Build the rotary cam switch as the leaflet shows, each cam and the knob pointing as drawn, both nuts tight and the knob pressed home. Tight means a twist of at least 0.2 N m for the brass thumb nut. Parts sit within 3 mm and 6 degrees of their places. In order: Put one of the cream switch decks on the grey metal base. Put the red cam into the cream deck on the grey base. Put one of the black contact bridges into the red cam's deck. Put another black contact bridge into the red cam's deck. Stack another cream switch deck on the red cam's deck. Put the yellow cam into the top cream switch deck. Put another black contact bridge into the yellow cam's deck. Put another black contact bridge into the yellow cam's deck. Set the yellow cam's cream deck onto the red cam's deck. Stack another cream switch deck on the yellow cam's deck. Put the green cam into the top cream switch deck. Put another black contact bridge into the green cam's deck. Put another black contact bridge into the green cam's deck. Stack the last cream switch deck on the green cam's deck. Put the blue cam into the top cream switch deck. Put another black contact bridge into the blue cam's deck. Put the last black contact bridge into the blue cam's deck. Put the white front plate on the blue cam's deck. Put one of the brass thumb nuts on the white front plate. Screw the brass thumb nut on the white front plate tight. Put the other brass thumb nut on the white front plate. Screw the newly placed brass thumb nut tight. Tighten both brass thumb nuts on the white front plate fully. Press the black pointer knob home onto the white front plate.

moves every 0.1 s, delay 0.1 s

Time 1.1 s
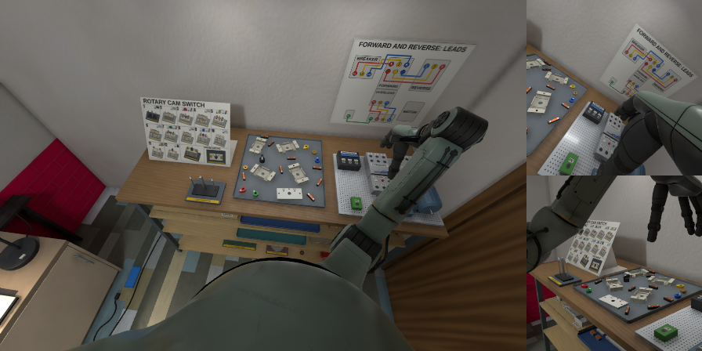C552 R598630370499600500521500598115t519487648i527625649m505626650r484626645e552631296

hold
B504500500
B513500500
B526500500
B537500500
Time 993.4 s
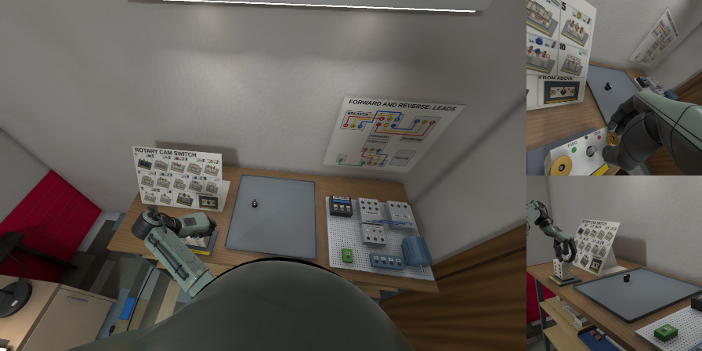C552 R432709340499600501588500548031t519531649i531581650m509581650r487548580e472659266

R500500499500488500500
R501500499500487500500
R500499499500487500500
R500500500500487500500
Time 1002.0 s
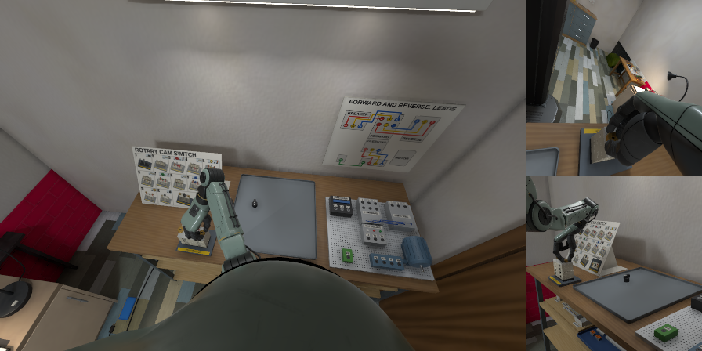C552 R432709340501600499432500426011t519541648i530571649m508571649r487549572e481654286

Rt502512496i499495498r500501497
Rt502514495m500493497r500501498
Rt502515495i499494498m500492497r500501499
Rr500501499
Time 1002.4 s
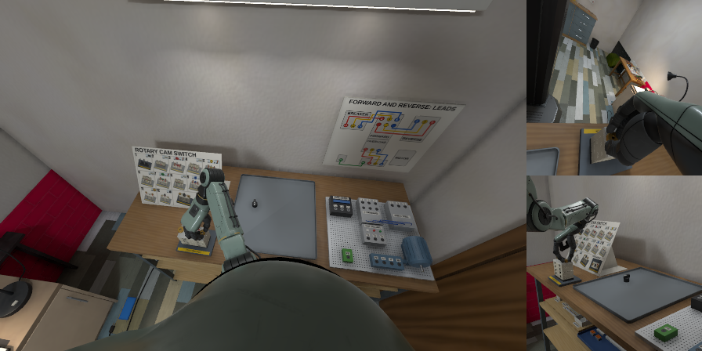C552 R432709340501600499432500426010t519542647i530570649m508570649r487551568e481654286

hold
hold
hold
hold
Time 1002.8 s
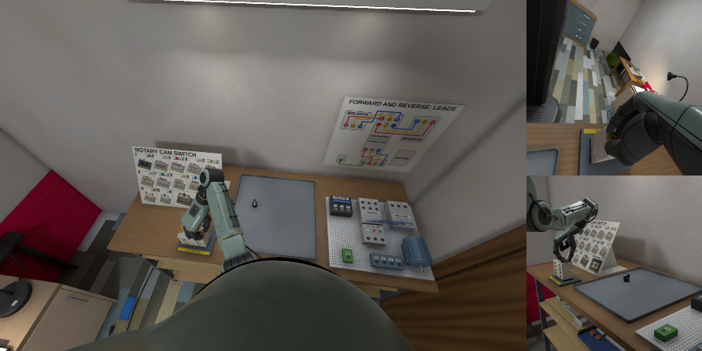C552 R432709340501600499432500426009t519542647i530570649m508570649r486552567e481654286

hold
hold
hold
hold
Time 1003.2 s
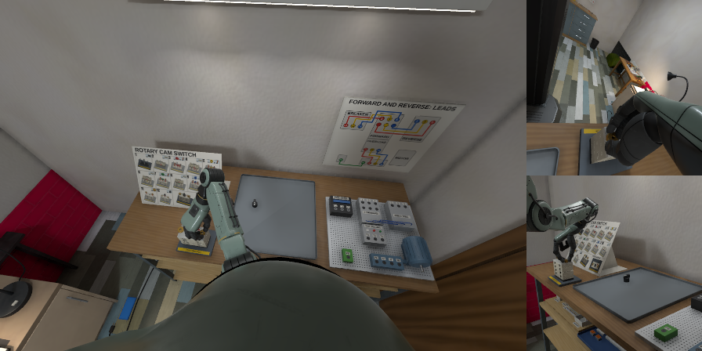C552 R432709340501600499432500426009t519542647i530570649m508570649r486552567e481654286

hold
hold
hold
hold
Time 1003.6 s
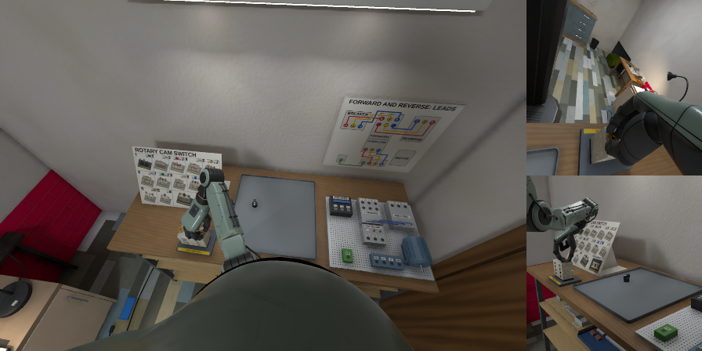C552 R432709340501600499432500426009t519542647i530570649m508570649r486552567e481654286

hold
hold
hold
hold
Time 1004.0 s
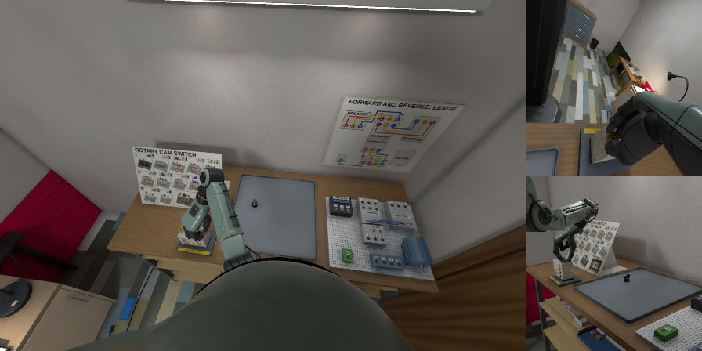C552 R432709340501600499432500426009t519542647i530570649m508570649r486552567e481654286

R500500500500504500500
R500500500500508500500
R500500500500510500500
R500500500500511500500
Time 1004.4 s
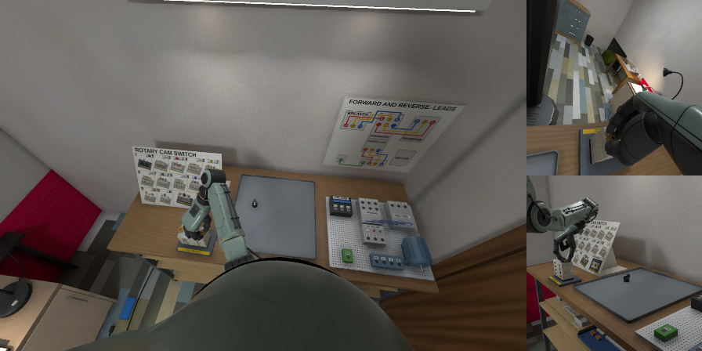C552 R432709340501600499427500432010t519542647i530570649m508570649r486552567e482654285

R500500500500512500500
R500500500500512500500t504514496i499495499m499491496
R500500500500511500500
R500500500500509500500
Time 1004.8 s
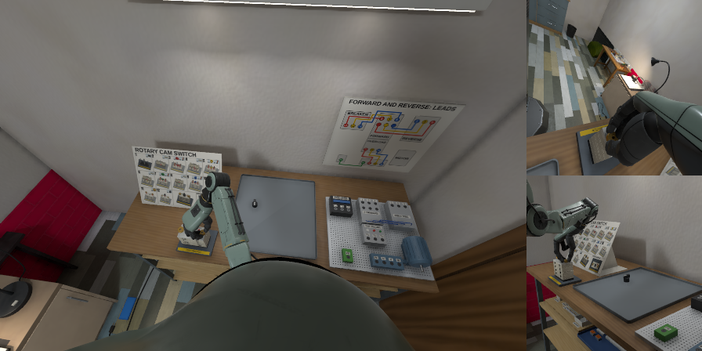C552 R432709340501600499416500445010t518542647i530570649m508571649r486552567e484656281

R500500500500505500500
hold
hold
hold
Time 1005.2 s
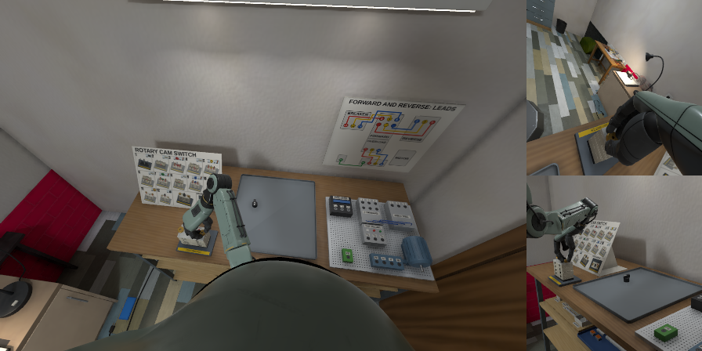C552 R432709340501600498413500451009t519542648i530570649m508570649r486552567e485657279

hold
hold
Rt503513496i499496498m500492496
hold
hold
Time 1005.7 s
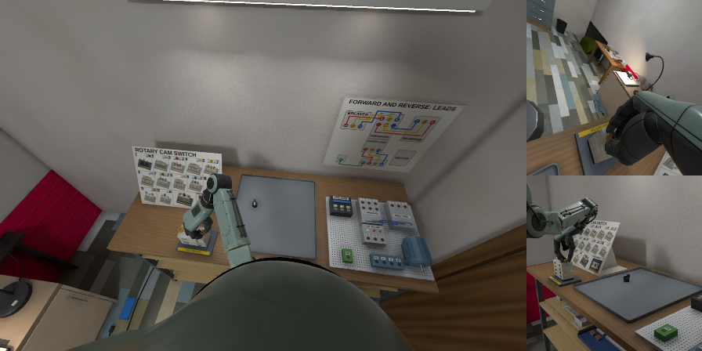C552 R432709340501600499413500451010t519542648i530570649m508570649r486552567e485657279

hold
Rt503514495i499495498
hold
hold
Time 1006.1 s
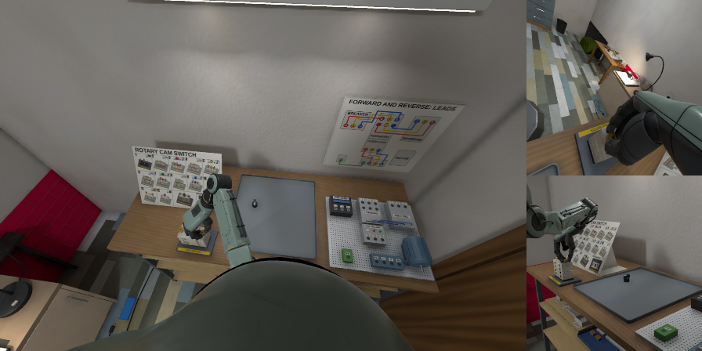C552 R432709340501600499413500451010t519542648i530570649m508570649r486552567e485657279

hold
hold
hold
hold
